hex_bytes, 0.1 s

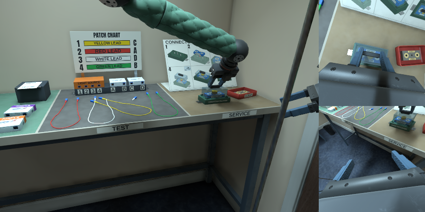R 408 244 630, -74 51 43, 46 -8 88, 110. L 264 256 949, -16 80 58, 96 0 27, 47. Base. Camera 341, 0 36 93, 100 -1 0

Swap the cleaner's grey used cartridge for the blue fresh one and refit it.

8008008008008008000007F7804810800800800AA1800800800
